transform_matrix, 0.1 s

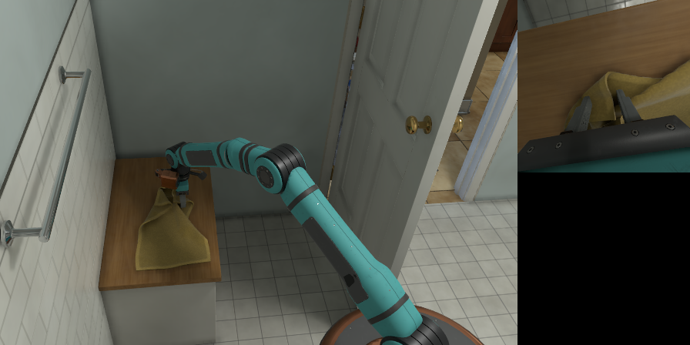R 653 -832 452, 0 0 -100, -5 100 0, 46. Camera 625 625 1784, -14 -76 -63, -99 14 5
matrix: -0.999 -0.047 -0.002 0.653 -0.047 0.999 0.002 -0.832 0.002 0.002 -1.000 0.452; gripper: 0.046

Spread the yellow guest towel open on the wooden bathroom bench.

matrix: -0.999 -0.039 -0.003 0.653 -0.039 0.999 0.003 -0.832 0.003 0.003 -1.000 0.452; gripper: 0.006
